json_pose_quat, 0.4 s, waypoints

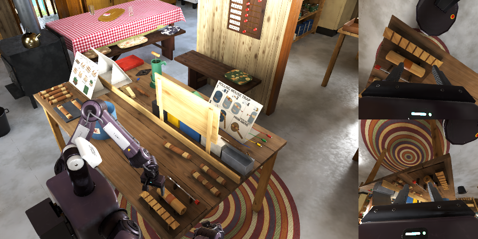R 394 -329 187, 35 53 -78, -89 44 -10, 50. L 364 -16 180, 5 0 -100, -45 89 -2, 76. Base. Camera -121 -738 1339, 53 57 -63, 73 -68 -1
{"right": {"position": [0.394, -0.329, 0.187], "rotation": [0.307, -0.513, 0.790, 0.134], "gripper": 0.050}, "left": {"position": [0.364, -0.016, 0.180], "rotation": [0.026, -0.232, 0.972, -0.006], "gripper": 0.076}, "base": [0.000, 0.000, 0.000]}

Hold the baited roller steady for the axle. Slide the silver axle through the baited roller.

{"right": {"position": [0.431, -0.301, 0.167], "rotation": [0.440, -0.656, 0.604, 0.101]}, "left": {"position": [0.386, -0.021, 0.165], "rotation": [0.033, -0.335, 0.942, -0.013]}}
